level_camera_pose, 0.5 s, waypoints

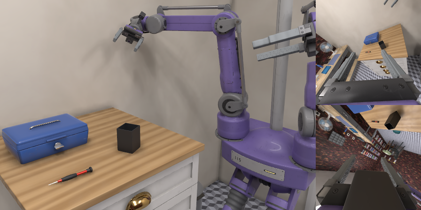R -130 112 1157, -16 29 -94, 91 42 -2, 80. L 251 83 695, -90 31 32, 43 43 79, 80. Camera 458, 0 31 95, 100 0 0
R467528539484529406591542498080 L563521424410531532543543579080

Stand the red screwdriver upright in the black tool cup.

R467530533488533406588548506080
